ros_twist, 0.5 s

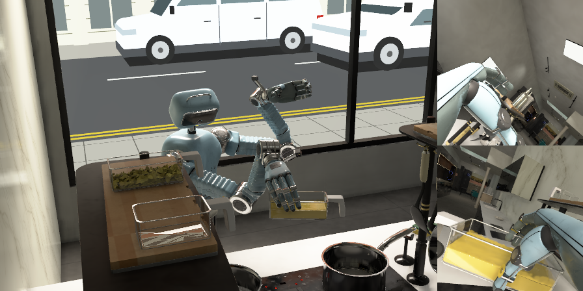R 657 -410 376, 44 -16 -88, 38 -86 35, 81, tips 16 41 129, 25 139 128, 6 137 128, -12 137 123, -28 150 106. L 429 121 596, 27 -96 7, -91 -28 -29, 108, tips 16 -23 126, 25 -155 127, 7 -155 127, -11 -156 122, -28 -156 103. Camera 1172 -1759 1050, -47 82 -32, 87 49 -3

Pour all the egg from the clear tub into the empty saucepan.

right_twist: {linear: {x: 0.111, y: 0.179, z: -0.088}, angular: {x: 0.00, y: 0.00, z: 0.28}}
right_gripper: {position: 0.066}
right_thumb: {thumb_x: 0.000, thumb_y: 0.000, thumb_z: 0.000}
right_index: {index_x: 0.000, index_y: 0.000, index_z: 0.000}
right_middle: {middle_x: 0.000, middle_y: 0.000, middle_z: 0.000}
right_ring: {ring_x: 0.000, ring_y: 0.000, ring_z: 0.000}
right_little: {little_x: 0.000, little_y: 0.000, little_z: 0.000}
left_twist: {linear: {x: 0.000, y: 0.000, z: 0.000}, angular: {x: 0.00, y: 0.00, z: 0.00}}
left_gripper: {position: 0.108}
left_thumb: {thumb_x: 0.000, thumb_y: 0.000, thumb_z: 0.000}
left_index: {index_x: 0.000, index_y: 0.000, index_z: 0.000}
left_middle: {middle_x: 0.000, middle_y: 0.000, middle_z: 0.000}
left_ring: {ring_x: 0.000, ring_y: 0.000, ring_z: 0.000}
left_little: {little_x: 0.000, little_y: 0.000, little_z: 0.000}
